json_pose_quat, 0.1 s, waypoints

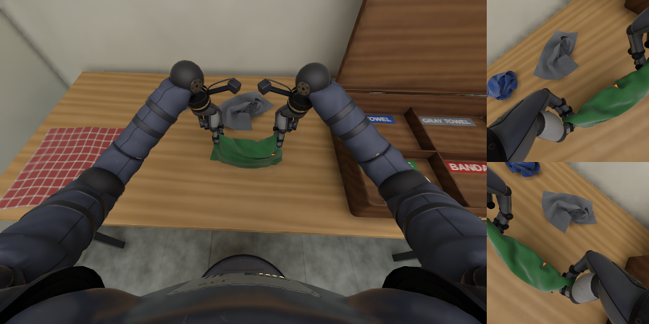R 506 -108 128, -46 12 -88, 89 6 -45, 0, tips 14 34 125, 24 49 125, 6 51 126, -10 43 56, -22 42 51. L 514 82 127, -46 -9 -88, -89 10 45, 0, tips 15 -40 123, 23 -56 125, 6 -53 124, -10 -42 59, -22 -41 53. Base. Head 0 58. Camera 120 0 620, 53 0 -85, 0 -100 0
{"right": {"position": [0.506, -0.108, 0.128], "rotation": [0.210, -0.677, -0.695, 0.122], "gripper": 0.000, "thumb": [0.014, 0.034, 0.125], "index": [0.024, 0.049, 0.125], "middle": [0.006, 0.051, 0.126], "ring": [-0.010, 0.043, 0.056], "little": [-0.022, 0.042, 0.051]}, "left": {"position": [0.514, 0.082, 0.127], "rotation": [0.205, 0.658, -0.713, -0.127], "gripper": 0.000, "thumb": [0.015, -0.040, 0.123], "index": [0.023, -0.056, 0.125], "middle": [0.006, -0.053, 0.124], "ring": [-0.010, -0.042, 0.059], "little": [-0.022, -0.041, 0.053]}, "base": [0.000, 0.000, 0.000], "head": [0.000, 1.011]}

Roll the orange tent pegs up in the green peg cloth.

{"right": {"position": [0.515, -0.109, 0.115], "rotation": [0.254, -0.668, -0.677, 0.174], "thumb": [0.016, 0.052, 0.120], "index": [0.021, 0.040, 0.122], "middle": [0.006, 0.044, 0.122], "little": [-0.021, 0.040, 0.052]}, "left": {"position": [0.523, 0.082, 0.115], "rotation": [0.248, 0.650, -0.696, -0.178], "gripper": 0.001, "thumb": [0.016, -0.044, 0.122], "index": [0.023, -0.053, 0.124], "middle": [0.006, -0.052, 0.124], "ring": [-0.010, -0.042, 0.058], "little": [-0.021, -0.041, 0.054]}, "base": [0.000, 0.000, -0.001], "head": [-0.016, 1.011]}
